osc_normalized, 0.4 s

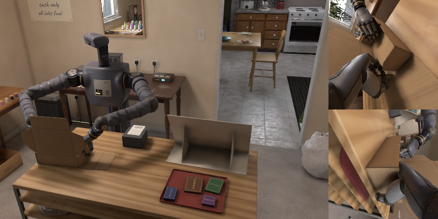R 621 -149 20, 63 11 -77, -9 99 8, 45, tips 15 17 124, 21 77 125, 4 77 125, -13 77 121, -28 80 110. L 639 85 33, 34 1 -94, -2 100 0, 0, tips 17 -34 107, 20 -50 106, 7 -46 64, -10 -43 56, -22 -42 51. Base. Camera 1845 807 945, -88 -20 -43, -21 98 -3

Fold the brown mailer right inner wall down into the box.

[0.015, -0.018, 0.150, -0.004, 0.005, -0.021, 0.04, 0.000, 0.000, 0.000, 0.000, 0.000, 0.000, 0.000, 0.000, 0.000, 0.000, 0.000, 0.000, 0.000, 0.000, 0.000, 0.001, 0.002, 0.195, 0.000, 0.000, 0.000, 0.57, -0.007, 0.092, 0.003, -0.017, -0.118, 0.008, 0.000, 0.006, 0.024, 0.001, 0.002, 0.025, 0.004, 0.019, 0.020, 0.000, 0.000, 0.000]
